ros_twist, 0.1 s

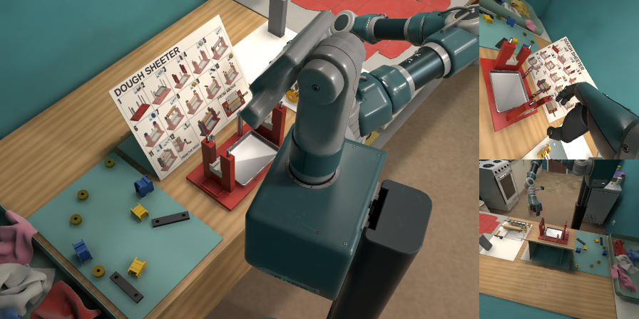R 255 -529 237, 18 -7 -98, 92 38 14, 56, tips 15 12 125, 24 82 126, 6 82 125, -10 40 66, -21 39 59. Base. Camera -39 460 1220, 25 -55 -80, -91 -41 0

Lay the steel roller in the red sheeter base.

twist: {linear: {x: -0.073, y: -0.170, z: -0.037}, angular: {x: 0.08, y: 0.06, z: -0.58}}
gripper: {position: 0.059}
thumb: {thumb_x: 0.000, thumb_y: 0.000, thumb_z: 0.000}
index: {index_x: 0.000, index_y: 0.000, index_z: 0.000}
middle: {middle_x: 0.000, middle_y: 0.000, middle_z: 0.000}
ring: {ring_x: 0.000, ring_y: 0.000, ring_z: 0.000}
little: {little_x: 0.000, little_y: 0.000, little_z: 0.000}
cmd_vel: {linear: {x: 0.000, y: 0.000}, angular: {z: 0.00}}
